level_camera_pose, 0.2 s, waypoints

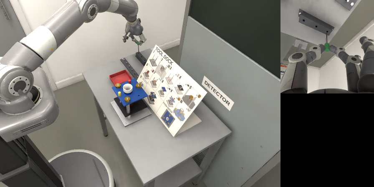R -20 835 1199, 17 95 25, -82 -1 58, 8, tips 0 -17 175, 30 94 176, 0 14 178, -30 95 176. Base. Camera 1792, 0 75 66, 100 1 0
R495709550517595525418499558008t500500500i500500500m500500500r500500500 B500500500

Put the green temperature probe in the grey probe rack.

R495710550517595525419499559000t500512496m500481492
